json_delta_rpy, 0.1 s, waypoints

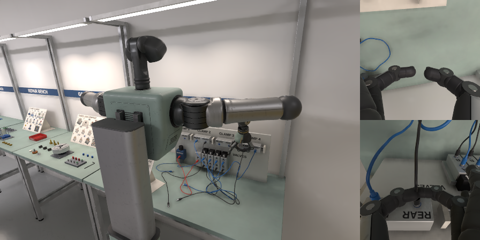R 518 -328 231, 25 2 -97, -13 99 -1, 0, tips 0 -10 127, 23 77 145, 0 1 130, -23 78 145. L 457 431 203, 7 -2 -100, 33 94 0, 11, tips 0 15 129, 23 -103 129, 0 -14 130, -23 -103 129. Base. Camera -588 -534 793, 83 47 -31, 48 -87 -5

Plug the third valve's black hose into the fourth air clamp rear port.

{"right": {"position": {"x": 13.9, "y": 3.4, "z": 4.3}, "rotation": {"roll": 0.1, "pitch": -0.5, "yaw": 0.8}, "thumb": {"thumb_x": 0.0, "thumb_y": 11.8, "thumb_z": -6.0}, "index": {"index_x": 0.0, "index_y": -0.8, "index_z": -0.2}, "middle": {"middle_x": 0.0, "middle_y": -18.8, "middle_z": -14.1}, "ring": {"ring_x": 0.0, "ring_y": -0.1, "ring_z": 0.1}}, "left": {"position": {"x": 1.3, "y": 0.0, "z": -0.5}, "rotation": {"roll": -0.4, "pitch": 0.1, "yaw": 0.1}, "thumb": {"thumb_x": 0.0, "thumb_y": 0.2, "thumb_z": 0.2}, "index": {"index_x": 0.0, "index_y": 0.0, "index_z": 0.2}, "middle": {"middle_x": 0.0, "middle_y": -0.5, "middle_z": 0.3}, "ring": {"ring_x": 0.0, "ring_y": 0.1, "ring_z": -0.1}}, "base": {"forward": -0.1, "left": -0.1, "turn_left": 0.0}}
